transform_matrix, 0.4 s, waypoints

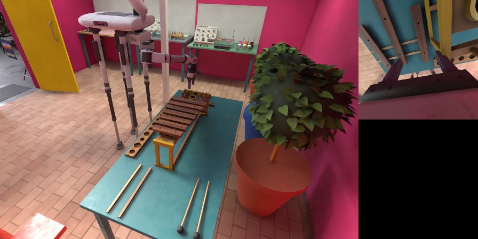R 688 -78 225, 0 -1 -100, -3 -100 1, 84. Base. Camera 1116 -1529 933, -28 77 -58, 94 35 1
matrix: 1.000 -0.026 0.004 0.688 -0.026 -1.000 -0.005 -0.078 0.005 0.005 -1.000 0.225; gripper: 0.084
base: 0.000 0.000 0.000

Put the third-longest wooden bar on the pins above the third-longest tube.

matrix: 1.000 -0.026 0.004 0.687 -0.026 -1.000 -0.001 -0.078 0.004 0.001 -1.000 0.209
